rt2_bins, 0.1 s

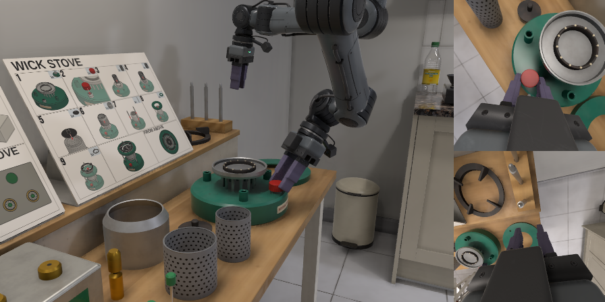R 469 -291 259, 14 1 -99, 7 -100 0, 32. L 186 17 74, 36 45 -82, 78 -63 0, 35. Base. Camera -135 834 400, 48 -83 -27, -87 -50 0

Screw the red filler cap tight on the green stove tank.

0 128 128 128 128 128 128 169 128 128 128 128 128 114 171 128 128 128
